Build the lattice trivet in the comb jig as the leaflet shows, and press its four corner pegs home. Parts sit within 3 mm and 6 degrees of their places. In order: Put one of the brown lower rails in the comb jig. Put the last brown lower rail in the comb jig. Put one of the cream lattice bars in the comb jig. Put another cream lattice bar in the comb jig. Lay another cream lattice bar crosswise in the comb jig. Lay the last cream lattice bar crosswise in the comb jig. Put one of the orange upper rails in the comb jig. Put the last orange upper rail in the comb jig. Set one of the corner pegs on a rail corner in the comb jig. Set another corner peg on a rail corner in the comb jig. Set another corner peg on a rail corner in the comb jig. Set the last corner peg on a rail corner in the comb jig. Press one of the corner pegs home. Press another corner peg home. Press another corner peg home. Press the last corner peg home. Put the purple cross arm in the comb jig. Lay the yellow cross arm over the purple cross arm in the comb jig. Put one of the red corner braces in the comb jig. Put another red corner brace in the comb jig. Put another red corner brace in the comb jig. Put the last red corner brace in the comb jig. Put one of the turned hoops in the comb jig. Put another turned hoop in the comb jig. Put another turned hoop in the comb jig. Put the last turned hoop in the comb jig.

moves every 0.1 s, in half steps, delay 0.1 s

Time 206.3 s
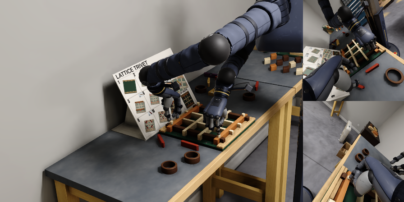C523 R556702637499600498443498418000t521544580i518544623m506543574r490541566l477539560e593657735 L512681635500600500437500423024t515472624i524434626m506434626r490460566l479461559e544597570

hold
Ri498512504
R502518507i497514504
R502512507
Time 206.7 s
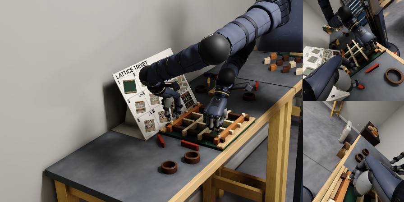C523 R556702637499600498443498418000t521544580i518546623m506543574r490541566l477539560e593657735 L512681635500600500437500423024t515472624i524434626m506434626r490460566l479461559e544597570

R501500504i498512503
R499486502i498509503
R498474501i499505502
R498466501i501494499
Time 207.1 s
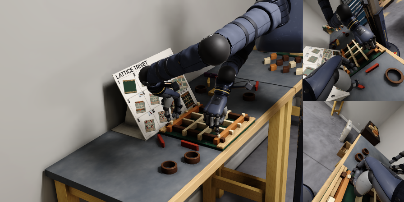C523 R556699638500600500443500418000t521544580i516558627m506543574r490541566l477539560e593657735 L512681635500600500437500423024t515472624i524434626m506434626r490460566l479461559e544597570

R492470508i501491498
R481476516500502500500i501492498e482488512
R465484528500504500500e464474527
R451490536500506500500e457468536
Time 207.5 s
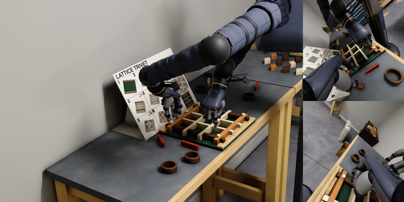C523 R553693640500600500442500419000t521544580i517549625m506543574r490541566l477539560e590655736 L512681635500600500437500423024t515472624i524434626m506434626r490460566l479461559e544597570

R440496544500506500500e456462540
R437498549501506498500e462464541
R437498549500508500500e474474534
R435500549500508500500
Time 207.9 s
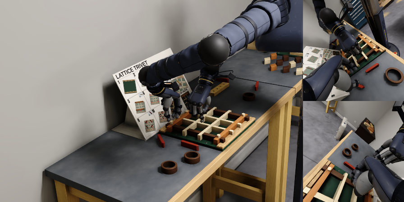C523 R540692650500600500438500422000t521544580i517548625m506543574r490541566l477539560e580647745 L512681635500600500437500423024t515472624i524434626m506434626r490460566l479461559e544597570

R434500551500508500500
R432500552500508500500
R433500550500506500500
R435500549500506500500
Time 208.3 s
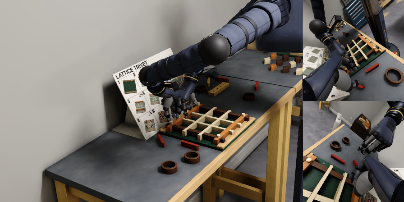C523 R527692659500600500434500425000t521544580i517548625m506543574r490541566l477539560e577643750 L512681635500600500437500423024t515472624i524434626m506434626r490460566l479461559e544597570

R440502544499508502500
R450506540499506502500
R468512527500504500500
R484516514
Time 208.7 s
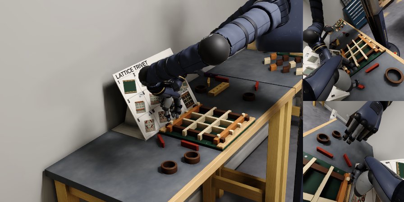C523 R513693670500600500430500429000t521544580i517548625m506543574r490541566l477539560e575640753 L512681635500600500437500423024t515472624i524434626m506434626r490460566l479461559e544597570

R495518505
R500518500
R501514498
R500508500
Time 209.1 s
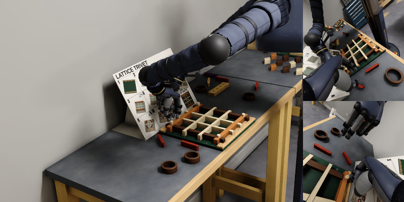C523 R511697671500600500430500429000t521544580i517548625m506543574r490541566l477539560e575640753 L512681635500600500437500423024t515472624i524434626m506434626r490460566l479461559e544597570

R502504501
hold
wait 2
R502502499
R504504499
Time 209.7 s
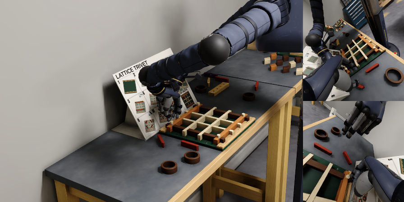C523 R511698671500600500430500429000t521544580i517548625m506543574r490541566l477539560e575641752 L512681635500600500437500423024t515472624i524434626m506434626r490460566l479461559e544597570

R504508499
R504510499
R502508499
R500506500
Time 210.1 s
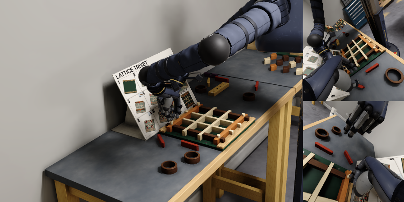C523 R512700671500600500430500429000t521544580i517548625m506543574r490541566l477539560e576642752 L512681635500600500437500423024t515472624i524434626m506434626r490460566l479461559e544597570

R500510500
R501512502
R501514504
R501516504e499498502
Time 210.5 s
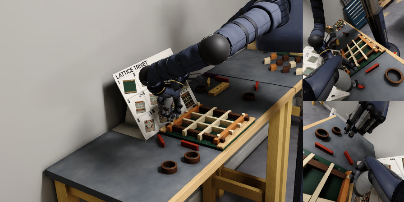C523 R512700670500600499430499429000t521544580i517547624m506543574r490541566l477539560e576642752 L512681635500600500437500423024t515472624i524434626m506434626r490460566l479461559e544597570

R501518504i500502501
R501522504
R503522505i499504501
R505524505i499504501
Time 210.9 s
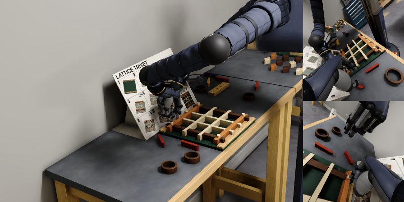C523 R512700670499600499430499429000t521544580i518546624m506543574r490541566l477539560e576641752 L512681635500600500437500423024t515472624i524434626m506434626r490460566l479461559e544597570

R504526507
R502530507
hold
R505524505i499504502
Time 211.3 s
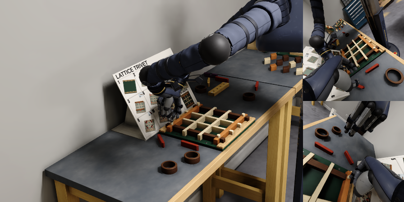C523 R512702670499600499430498429000t521544580i518544623m506543574r490541566l477539560e576642751 L513681635500600500437500423024t515472624i524434626m506434626r490460566l479461559e544597570

R505524505i499506502
Ri499507502
Ri499508503
hold
